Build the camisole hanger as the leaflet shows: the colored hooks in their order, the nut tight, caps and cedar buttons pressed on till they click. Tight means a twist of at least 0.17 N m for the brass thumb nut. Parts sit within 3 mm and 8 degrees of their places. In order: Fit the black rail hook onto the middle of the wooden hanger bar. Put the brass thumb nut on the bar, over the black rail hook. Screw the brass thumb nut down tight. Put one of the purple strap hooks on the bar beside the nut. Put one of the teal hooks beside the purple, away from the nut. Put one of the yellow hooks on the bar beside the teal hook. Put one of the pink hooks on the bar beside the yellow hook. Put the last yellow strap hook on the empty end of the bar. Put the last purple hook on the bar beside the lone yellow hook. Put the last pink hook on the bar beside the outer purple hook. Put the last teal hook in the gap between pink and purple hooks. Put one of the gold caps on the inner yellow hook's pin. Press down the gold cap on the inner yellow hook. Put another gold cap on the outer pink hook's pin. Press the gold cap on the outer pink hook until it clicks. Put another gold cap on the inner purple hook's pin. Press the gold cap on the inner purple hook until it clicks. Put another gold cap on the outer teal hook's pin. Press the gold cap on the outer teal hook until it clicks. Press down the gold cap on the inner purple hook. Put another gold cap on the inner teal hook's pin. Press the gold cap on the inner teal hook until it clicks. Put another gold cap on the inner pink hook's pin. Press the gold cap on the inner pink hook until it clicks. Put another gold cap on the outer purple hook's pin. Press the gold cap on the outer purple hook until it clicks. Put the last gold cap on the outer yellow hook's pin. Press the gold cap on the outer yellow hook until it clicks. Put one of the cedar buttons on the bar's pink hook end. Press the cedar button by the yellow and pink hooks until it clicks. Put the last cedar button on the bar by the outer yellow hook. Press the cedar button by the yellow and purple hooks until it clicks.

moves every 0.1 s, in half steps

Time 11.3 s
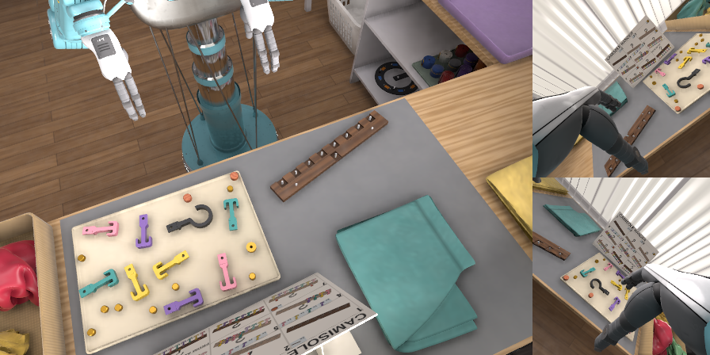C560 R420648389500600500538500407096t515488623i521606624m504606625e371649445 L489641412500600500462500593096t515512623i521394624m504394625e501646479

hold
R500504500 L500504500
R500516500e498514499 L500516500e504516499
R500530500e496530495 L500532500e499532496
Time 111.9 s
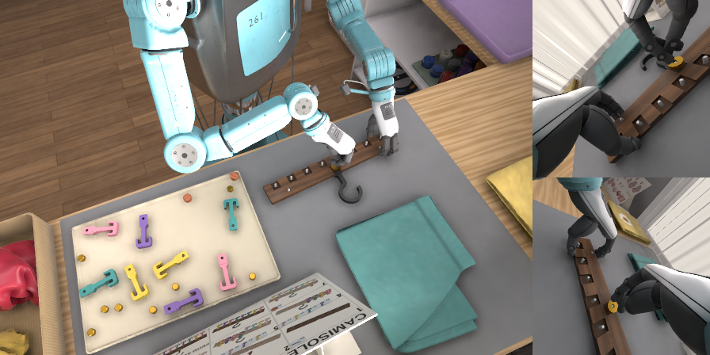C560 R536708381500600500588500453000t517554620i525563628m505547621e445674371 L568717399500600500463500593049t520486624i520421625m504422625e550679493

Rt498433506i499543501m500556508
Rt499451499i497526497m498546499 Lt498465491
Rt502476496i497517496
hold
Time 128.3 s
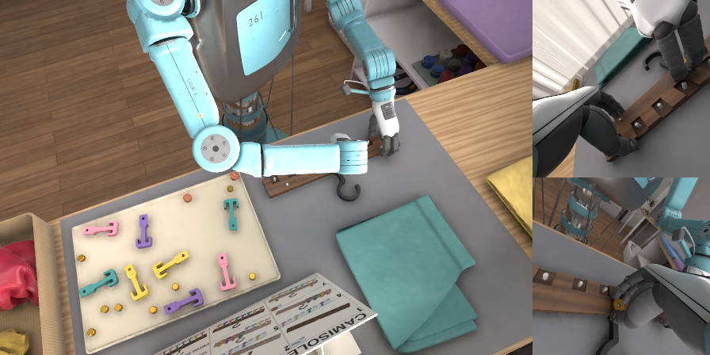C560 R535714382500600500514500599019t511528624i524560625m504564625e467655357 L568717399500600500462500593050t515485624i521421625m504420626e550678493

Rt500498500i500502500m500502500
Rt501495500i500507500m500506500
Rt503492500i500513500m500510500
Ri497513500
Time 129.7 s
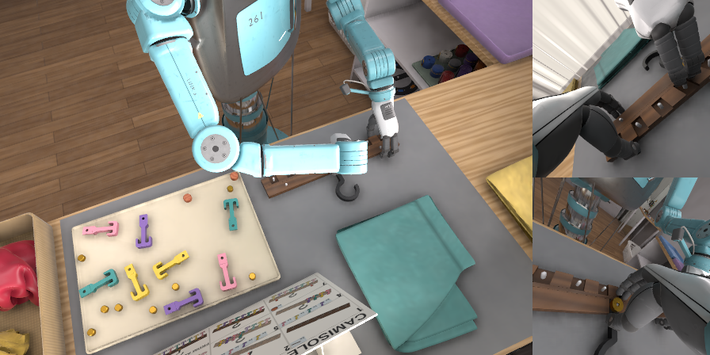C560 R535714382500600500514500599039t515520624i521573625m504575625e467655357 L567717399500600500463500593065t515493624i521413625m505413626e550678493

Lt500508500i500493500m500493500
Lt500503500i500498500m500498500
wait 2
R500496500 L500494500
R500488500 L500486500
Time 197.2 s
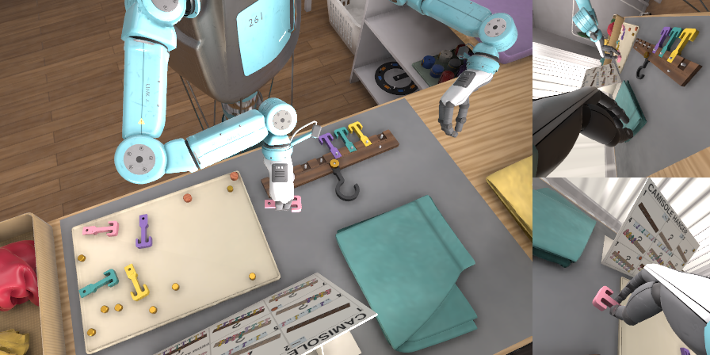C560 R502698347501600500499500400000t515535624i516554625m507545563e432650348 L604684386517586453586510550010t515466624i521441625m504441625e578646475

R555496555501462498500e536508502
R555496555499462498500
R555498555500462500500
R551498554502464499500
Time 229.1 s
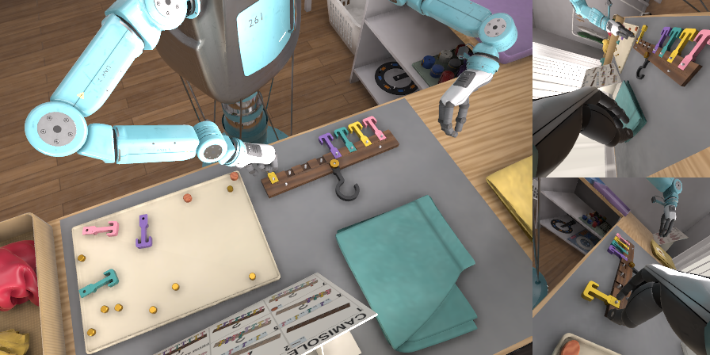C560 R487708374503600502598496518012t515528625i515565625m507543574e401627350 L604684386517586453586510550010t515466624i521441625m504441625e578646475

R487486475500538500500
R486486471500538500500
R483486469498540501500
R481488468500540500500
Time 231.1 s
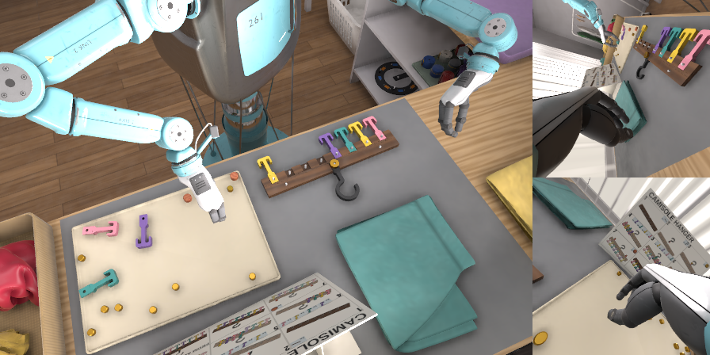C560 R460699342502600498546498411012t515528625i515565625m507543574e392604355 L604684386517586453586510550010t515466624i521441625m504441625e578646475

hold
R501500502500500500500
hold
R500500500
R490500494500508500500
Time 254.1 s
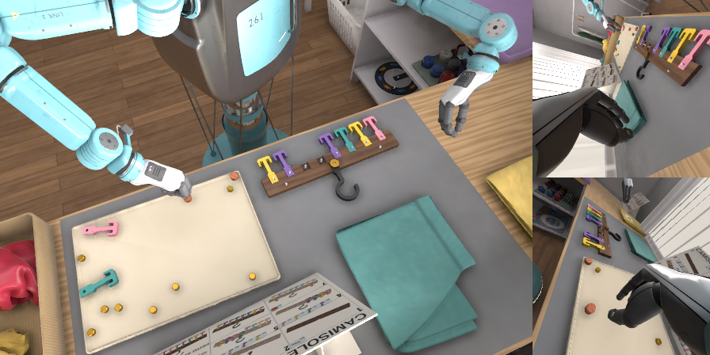C560 R433699354503600501596497474012t515528624i515566626m507544574e372598384 L604684386517586452586510550010t515466624i521441625m504441625e578646475

R411502471501538502500
R413504470501538502500e481504559
R417504471501540502500
R420504473499540502500
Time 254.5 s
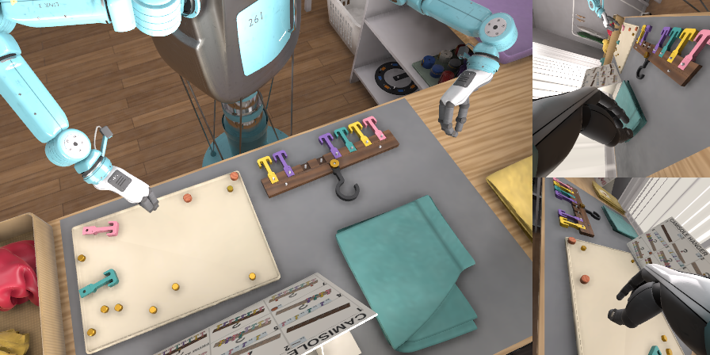C560 R415699348503600501585498448012t515528624i515566626m507544574e367600398 L604684386517586453586510550010t515466624i521441625m504441625e578646475

R425506475499538502500
R430508478499538502500
R434510481500538500500
R439510484500540500500
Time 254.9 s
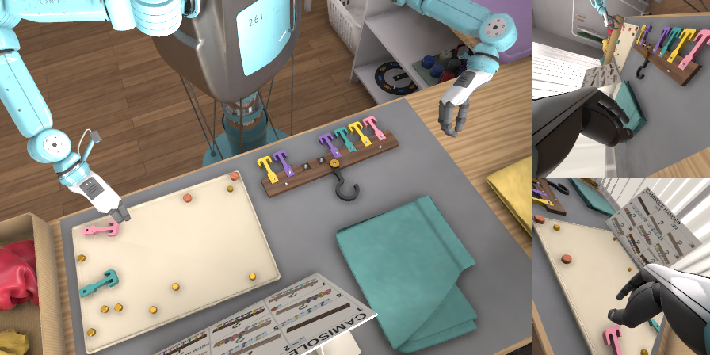C560 R400701343502600500567498426012t515528624i515566626m507544574e366602406 L604684386517586453586510550010t515466624i521441625m504441625e578646475

R446510486499540502500
R453510488501538502500
R457512489501538502500
R464512491501538502500
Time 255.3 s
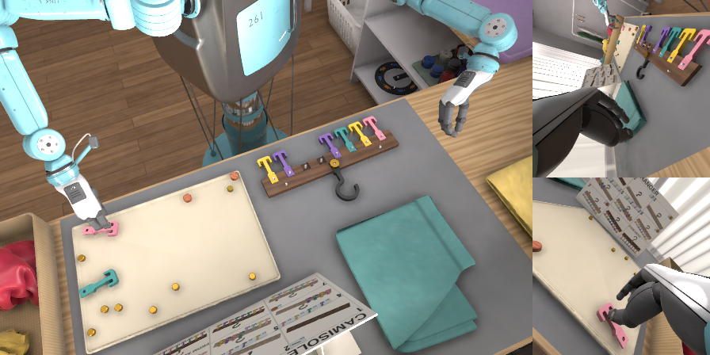C560 R390704341501600500543499410012t515528624i515566626m507544574e366601406 L604684386517586453586510550010t515466624i521441625m504441625e578646475

R471512492501538502500
R475512492501538502500e508478462
R480512495501536502500
R486510496499528502500e513482457
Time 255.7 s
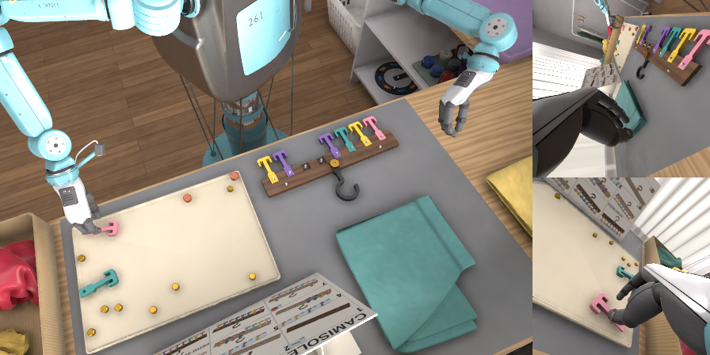C560 R385706340501600500517500401012t515528624i515566626m507544574e367597399 L604684386517586453586510550010t515466624i521441625m504441625e578645475

R489510499501522502500
R493510498500514500500e509494473
R496510499
R498510499500502500500
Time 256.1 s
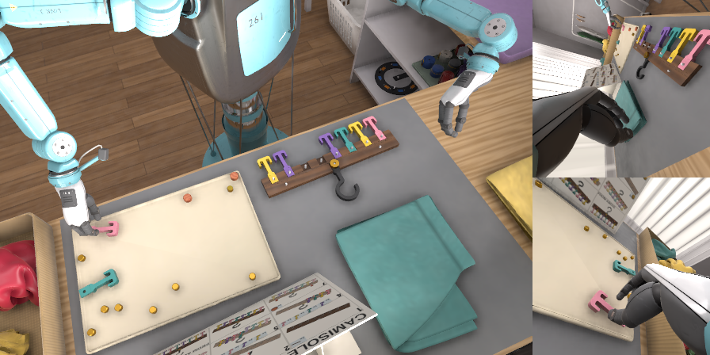C560 R384708339500600500509500400012t515528624i515566626m507544574e369596394 L604684386517586453586510550010t515466624i521441625m504441625e578646475

R498506499
hold
hold
R500506500
R500510500
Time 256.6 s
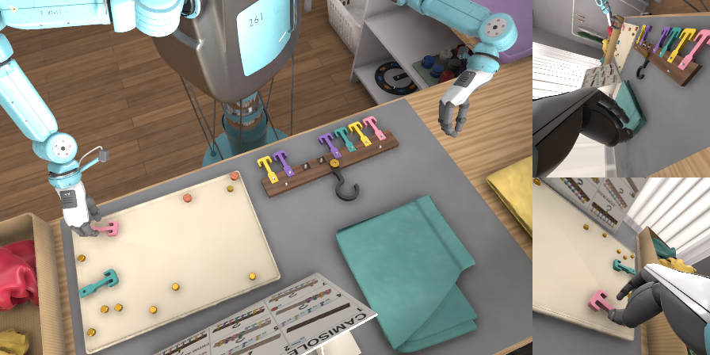C560 R383709339500600500508500400012t515528624i515566626m507544574e369597393 L604684386517586453586510550010t515466624i521441625m504441625e578646475

R502512499
R502514499
R500516500
R500516500
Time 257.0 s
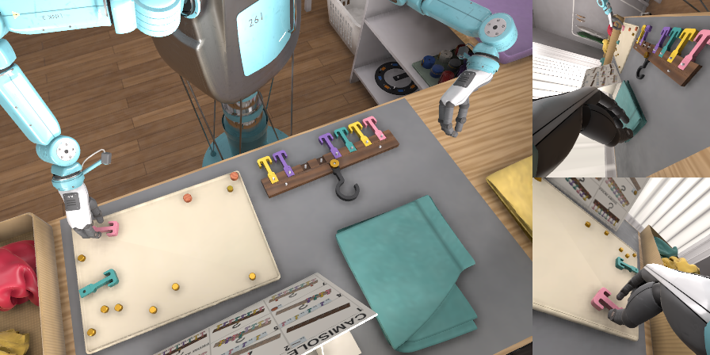C560 R384712339500600500508500400012t515528624i515566626m507544574e369600392 L604684386517586453586510550010t515466624i521441625m504441625e578646475

R500516500
R502514499
R502508499
hold
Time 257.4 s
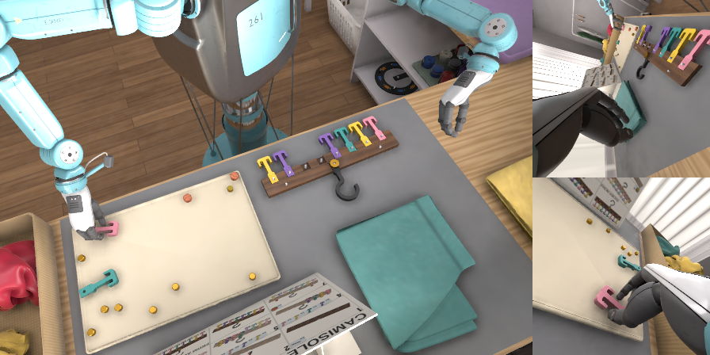C560 R384715339500600500508500400012t515528624i515566626m507544574e369602391 L604684386517586453586510550010t515466624i521441625m504441625e578646475

hold
Rt500503500i500497500
Rt500505500i500494500
Rt500505500
Rt500505500i501494500
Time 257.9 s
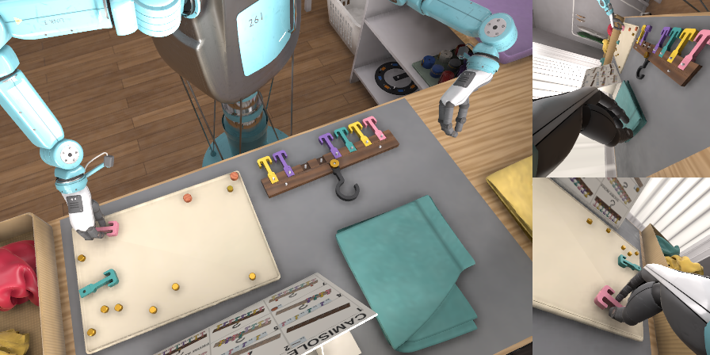C560 R384715339500600500508500400004t515533624i515560626m507544574e369602391 L604684386517586453586510550010t515466624i521441625m504441625e578646475

Rt500505500i501494500
Rt500505500i501494500
Rt500501500
Rt501508497i502490496m500500499
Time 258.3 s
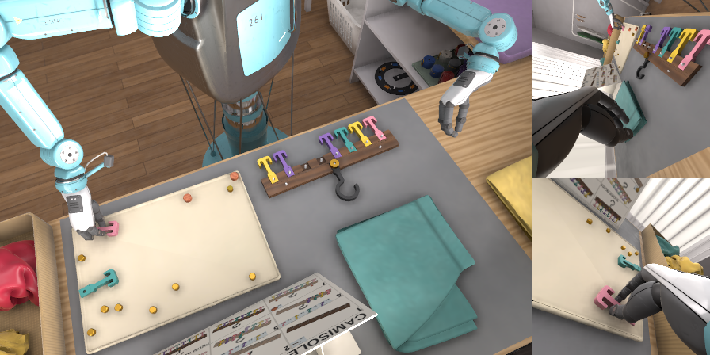C560 R384715339500600500508500400000t515535625i516557626m507544574e369602391 L604684386517586453586510550010t515466624i521441625m504441625e578646475

Rt502517493i503482492m500500497
Rt503524490i504478489
Rm500500497
Rt503524490m500500497
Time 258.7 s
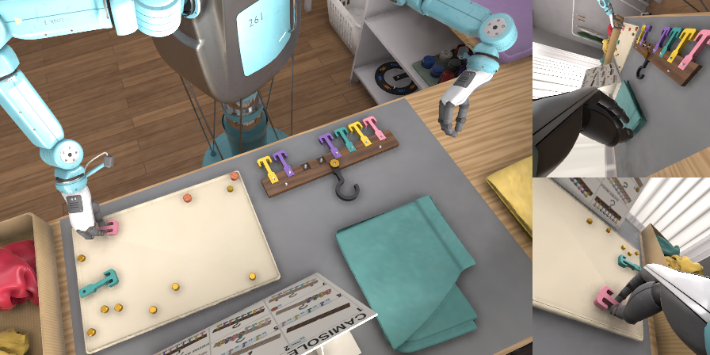C560 R384715339500600500508500400000t515536624i516555625m507544570e369602391 L604684386517586453586510550010t515466624i521441625m504441625e578646475

R500500500m500500497
Rt503523491m500500497
hold
Ri504478490m500500497
Re505494488
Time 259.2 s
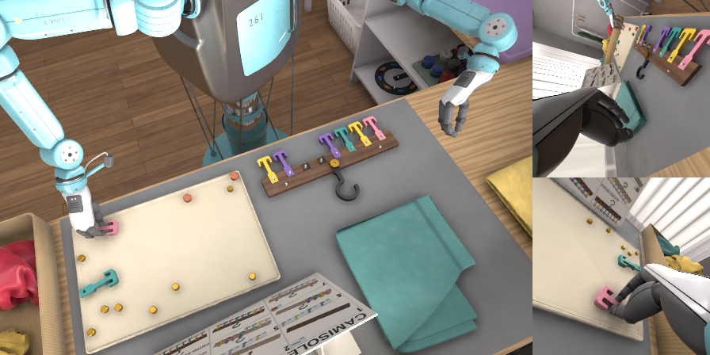C560 R384715339500600500508500400000t515537624i517555625m507544566e369602391 L604684386517586453586510550010t515466624i521441625m504441625e578646475

Rm500500497
Re508490477
R500496500
R501492502m500501498
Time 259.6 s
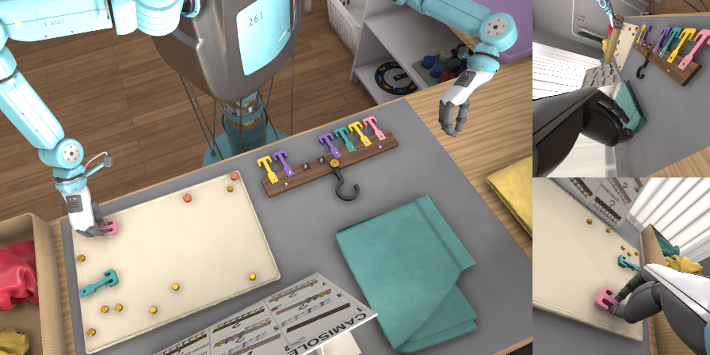C560 R384715339500600500508500400000t515537624i517555625m507544564e370600387 L605684386517586453586510550010t515466624i521441625m504441625e578645475

R502488501
R503486503
R507484502498498501500
R509484504498492501500
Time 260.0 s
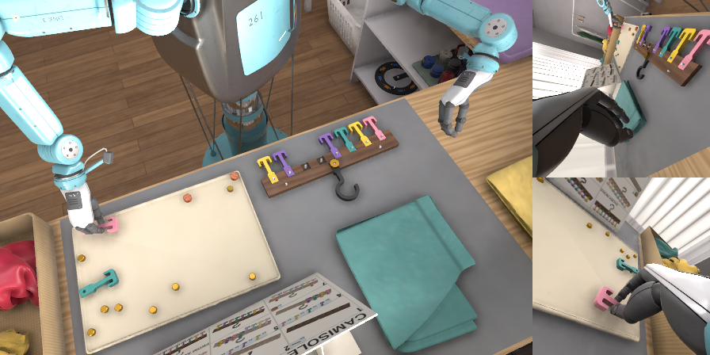C560 R385711340500600499509499400000t515537624i517555625m507545562e370597388 L604684386517586453586510550010t515466624i521441625m504441625e578645475

R514484506500484500500
R519484509500476500500
R524482510500470500500t504523491
R528482511499464498500e483512559
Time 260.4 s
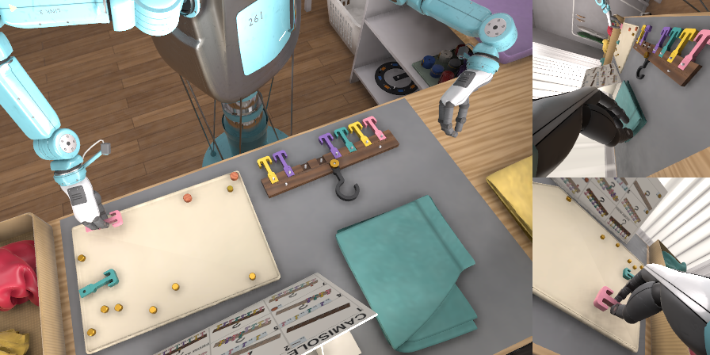C560 R389708341500600499525499403000t515537624i517555625m507545562e369596393 L604684386517586453586510550010t515466624i521441625m504441625e578645475

R533482514499462498500
R538482516500462500500
R545482519500462500500e485538566
R550484521499460498500e489538557
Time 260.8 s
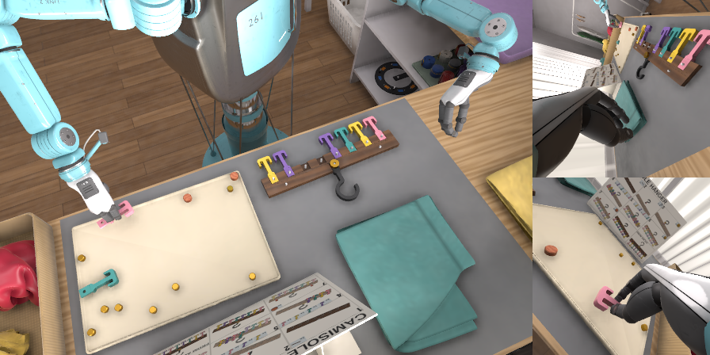C560 R398704345500600499554499416000t515537624i517555625m507545562e366601407 L605684386517586453586510550010t515466624i521441625m504441625e578646475

R556484524499460498500
R561486526499460498500t505522491
R567486525499462498500e500502494
R570488528501462498500
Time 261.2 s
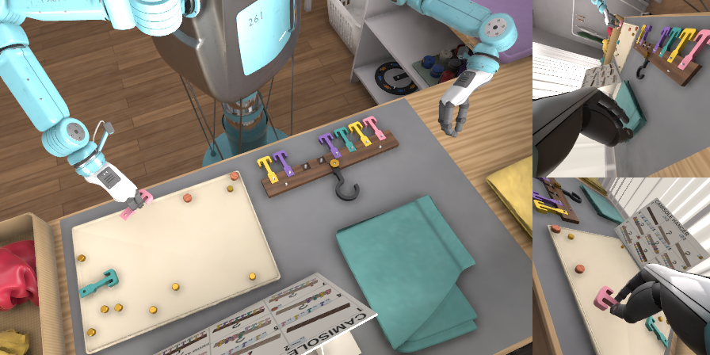C560 R411701350502600499576498435000t515537624i517555625m507545562e365604410 L604684386517586453586510550010t515466624i521441625m504441625e578645475

R577490530502462499500
R581490531500462500500
R584490535499462498500
R585492536501462498500
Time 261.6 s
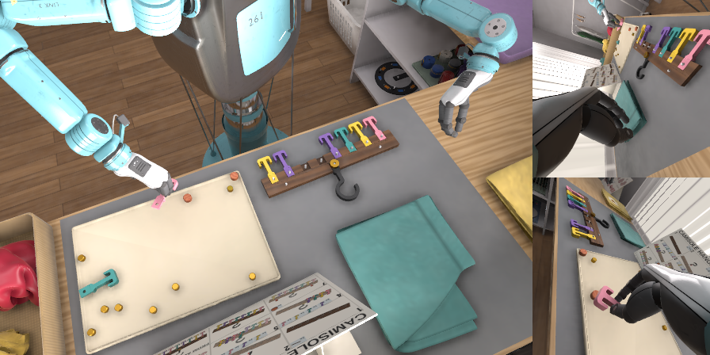C560 R429699357502600499591498459000t515537624i517555625m507545562e367600400 L604684386517586453586510550010t515466624i521441625m504441625e578645475

R576496533502468499500
R568498527502472499500e534478414
R568498529501472498500
R580498532499468496500
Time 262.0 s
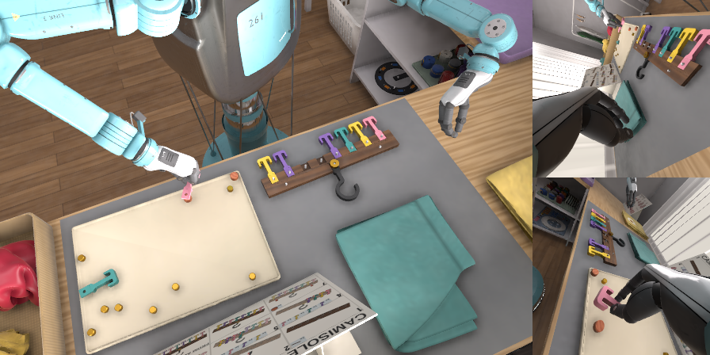C560 R444698364503600501598497481000t515537624i517555625m507545562e372598384 L604684385517586453586510550010t515466624i521441625m504441625e578646475

R589500535499464498500
R595500536500462500500
R596500538500462500500
R591502537499462498500
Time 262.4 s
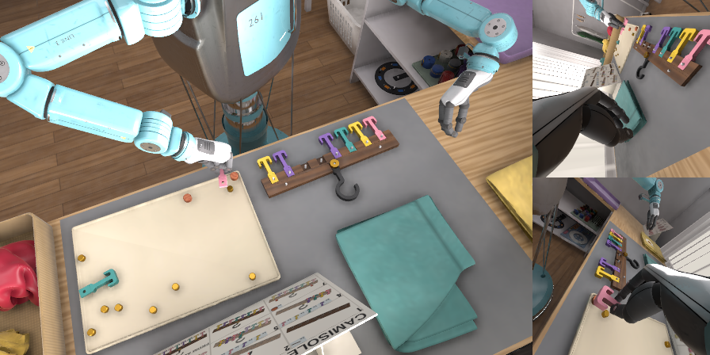C560 R464698371503600501600497509000t516537624i517555625m507545562e377611371 L604684385517586453586510550010t515466624i521441625m504441625e578646475

R587504538501462498500
R585506536502464499500
R583508535502466499500
R580510534499474498500
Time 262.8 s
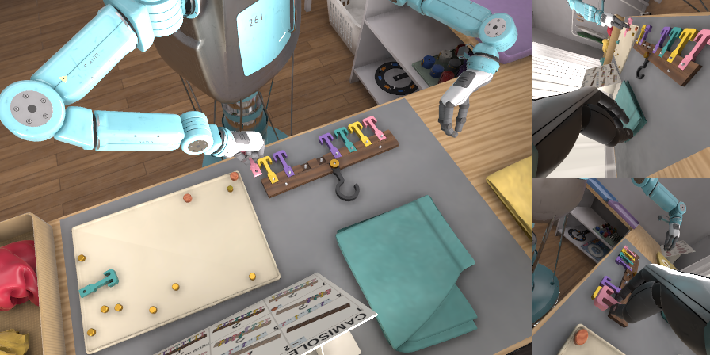C560 R482700379503600503594496534000t516537624i517555625m507545562e396616352 L604684385517586453586510550010t515466624i521441625m504441625e578646475

R575510531499482498500t505523491
R568510529
R561512526500496500500
R556514524
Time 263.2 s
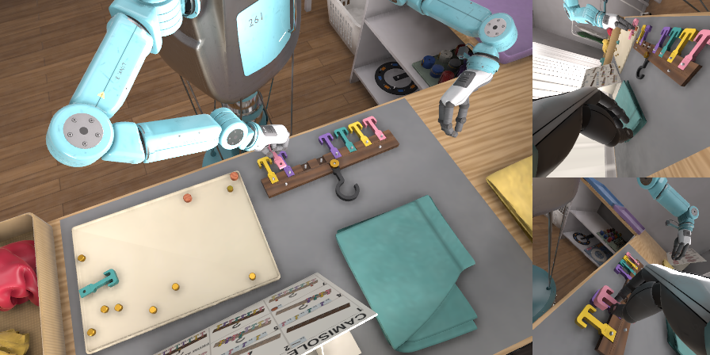C560 R495702384503600503592496540000t516537624i517555625m507545562e416621342 L604684386517586453586510550010t515466624i521441625m504441625e578646475

R552514521
R545514519
R538514516
R533514514
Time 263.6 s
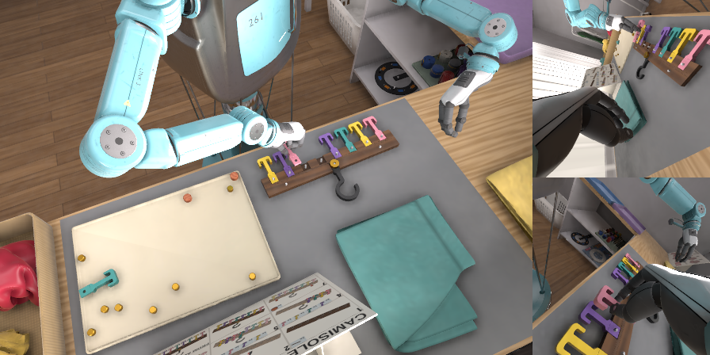C560 R506706388503600503592496540000t516537624i517555625m507545562e428627340 L604684386517586453586510550010t515466624i521441625m504441625e578646475

R529514513
R522516511
R517516508
R514514506
